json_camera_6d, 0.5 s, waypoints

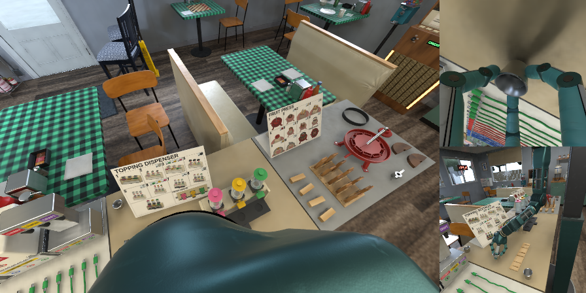R -400 486 735, -37 49 79, 31 86 -40, 41, tips 0 -29 152, 24 14 152, -26 15 152. Base. Head -25 55. Camera 923, 0 -57 -82
{"arm": {"position": [-0.400, 0.486, 0.735], "rotation": [0.877, -0.098, 0.470, 0.309, 0.864, -0.397], "gripper": 0.041, "thumb": [0.000, -0.029, 0.152], "index": [0.024, 0.014, 0.152], "middle": [-0.026, 0.015, 0.152]}, "base": [0.000, 0.000, 0.000], "head": [-0.438, 0.959]}

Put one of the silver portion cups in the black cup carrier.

{"arm": {"position": [-0.390, 0.456, 0.702], "rotation": [0.877, -0.098, 0.471, 0.310, 0.864, -0.396], "gripper": 0.026, "thumb": [0.000, -0.022, 0.150], "index": [0.014, 0.008, 0.148], "middle": [-0.016, 0.009, 0.149]}, "base": [0.000, 0.000, 0.000], "head": [-0.438, 0.959]}
